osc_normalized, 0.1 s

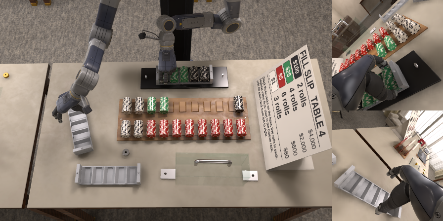R 512 -425 112, 0 0 -100, 29 -96 0, 92, tips 15 -7 125, 24 100 126, 6 100 125, -10 40 66, -21 39 60. L 276 -61 42, 0 0 -100, -100 -1 0, 61, tips 15 -8 125, 24 -84 125, 7 -84 125, -10 -43 56, -22 -41 51. Base. Camera 1061 -5 1303, -43 -3 -90, -1 100 -3

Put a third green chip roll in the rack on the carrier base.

[0.000, 0.000, 0.000, 0.000, 0.000, 0.000, -0.92, 0.000, 0.000, 0.000, 0.000, 0.000, 0.000, 0.000, 0.000, 0.000, 0.000, 0.000, 0.000, 0.000, 0.000, 0.000, 0.000, 0.000, 0.000, 0.000, 0.000, 0.000, -0.39, 0.000, 0.011, 0.000, 0.000, -0.012, 0.000, 0.000, -0.012, 0.001, 0.000, 0.000, 0.000, 0.000, 0.000, 0.000, 0.000, 0.000, 0.000]
